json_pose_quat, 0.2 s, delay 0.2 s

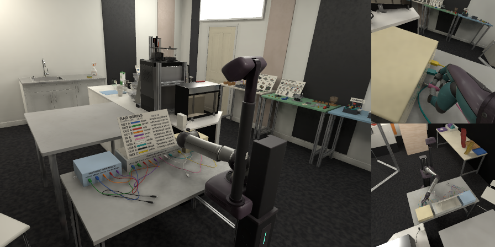R 698 -261 35, 40 -1 -92, -3 -100 0, 0, tips 17 35 106, 19 55 108, 6 45 63, -10 43 56, -22 42 50. Base. Camera -608 924 901, 73 -59 -34, -62 -79 4
{"arm": {"position": [0.698, -0.261, 0.035], "rotation": [0.004, 0.979, -0.013, 0.202], "gripper": 0.000, "thumb": [0.017, 0.035, 0.106], "index": [0.019, 0.055, 0.108], "middle": [0.006, 0.045, 0.063], "ring": [-0.010, 0.043, 0.056], "little": [-0.022, 0.042, 0.050]}, "base": [0.000, 0.000, 0.000]}

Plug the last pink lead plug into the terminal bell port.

{"arm": {"position": [0.680, -0.261, 0.035], "thumb": [0.021, 0.058, 0.091], "index": [0.024, 0.033, 0.091], "little": [-0.021, 0.041, 0.051]}}
